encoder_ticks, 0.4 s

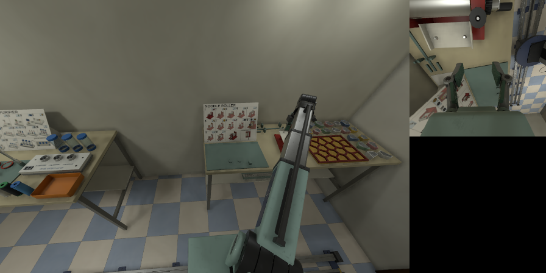R joints 35 100 148 148 0 -99 -115, 663 -425 190, 0 -1 -100, -98 17 -1, 60. Torso joints 605. Base. Camera 37 165 791, 72 -5 -69, -6 -100 0
2442,3185,148,148,2046,916,743,60,605,0,0,2048

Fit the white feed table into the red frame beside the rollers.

2390,3212,113,113,2043,888,795,88,605,0,0,2048
